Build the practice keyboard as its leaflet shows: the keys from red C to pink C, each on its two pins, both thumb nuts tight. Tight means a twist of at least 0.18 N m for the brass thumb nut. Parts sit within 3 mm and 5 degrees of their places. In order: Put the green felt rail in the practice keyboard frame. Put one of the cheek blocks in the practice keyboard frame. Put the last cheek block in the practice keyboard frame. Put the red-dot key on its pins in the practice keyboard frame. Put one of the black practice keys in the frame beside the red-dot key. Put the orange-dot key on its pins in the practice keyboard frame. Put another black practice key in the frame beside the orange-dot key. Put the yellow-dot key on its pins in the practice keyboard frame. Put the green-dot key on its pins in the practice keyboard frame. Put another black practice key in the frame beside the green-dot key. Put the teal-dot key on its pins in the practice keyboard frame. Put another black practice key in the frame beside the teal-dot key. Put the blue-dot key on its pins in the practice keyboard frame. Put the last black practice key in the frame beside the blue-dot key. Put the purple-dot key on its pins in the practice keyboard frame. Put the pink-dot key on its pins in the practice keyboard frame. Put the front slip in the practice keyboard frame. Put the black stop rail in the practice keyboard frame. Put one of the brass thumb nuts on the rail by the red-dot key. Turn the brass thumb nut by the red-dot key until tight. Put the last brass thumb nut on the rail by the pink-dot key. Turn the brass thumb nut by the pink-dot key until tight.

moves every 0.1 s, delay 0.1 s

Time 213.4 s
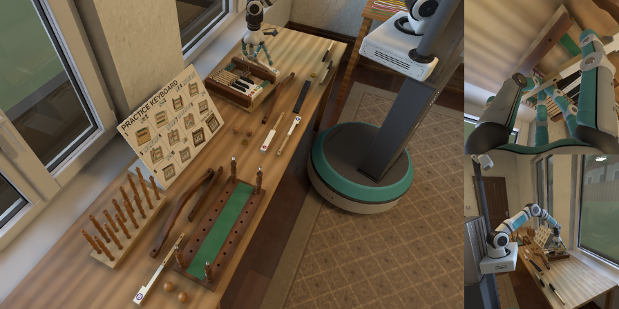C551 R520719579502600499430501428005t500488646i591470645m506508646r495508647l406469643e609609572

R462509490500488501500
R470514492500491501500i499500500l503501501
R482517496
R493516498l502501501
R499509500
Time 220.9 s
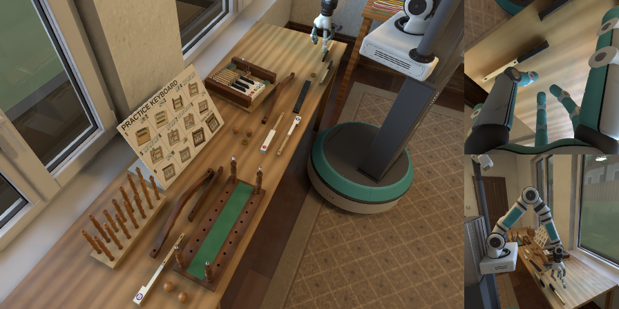C551 R625732641499600499407500537030t500477647i612463629m514519647r486519647l388463629e654578610

R537504521500506499500
R526503515500504499500
R515502509
hold
R502501500
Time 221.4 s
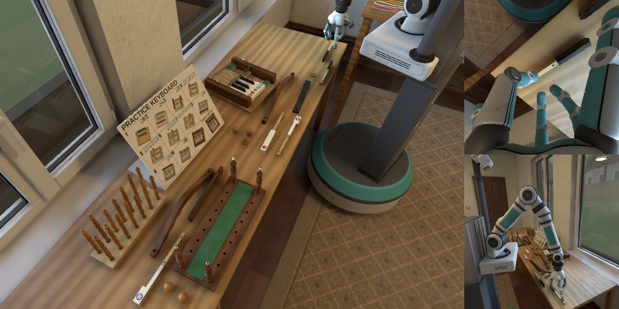C551 R640733649499600499411500545030t500477647i612463629m514519647r486519647l388463629e661578615

hold
hold
R499506501
R497514502
R497521502
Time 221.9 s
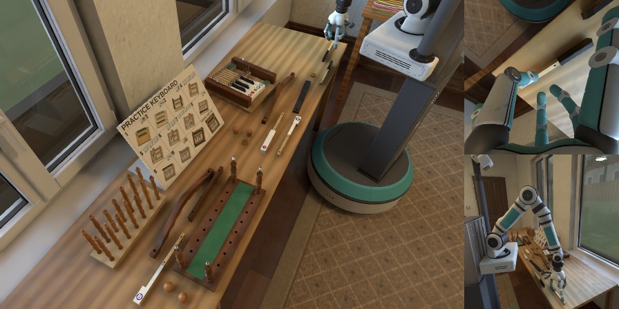C551 R639735649500600499411500545030t500477647i612463629m514519647r486519647l388463629e659580616

R498524502500499500500
R499524501
R499522500m499499500r501499500
R500517499t500504500m497496500r503497500
R501512499t500505500m496495500r504496500
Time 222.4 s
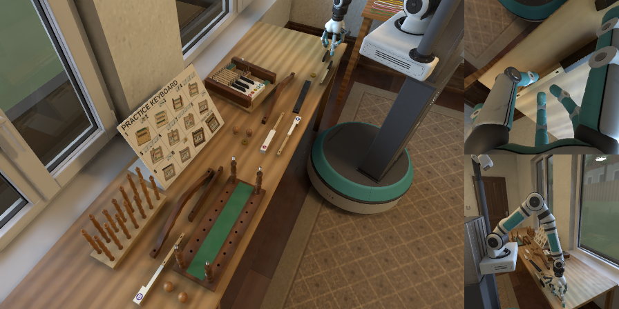C551 R638747650500600499410500544030t500477647i612463629m514518647r486518647l388463629e655589623

R501507500t500505500m496495500r504495500
R501503500t500505500m496495499r503495499
Rt500505500m496495499r503495499
R501501499t500505500m496495500r503495500
Rt500505500m497496500r503496500
